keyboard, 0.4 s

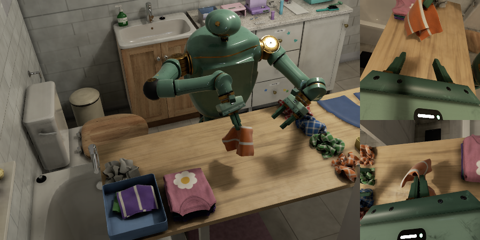R 177 1012 1222, 31 83 -47, -88 7 -46, 2. L 361 1037 1279, -74 63 -23, -26 5 97, 70. Base. Camera 1243, -4 62 79, 100 7 0

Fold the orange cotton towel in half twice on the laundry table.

R> d1 f1 w1 k3 l1 z2
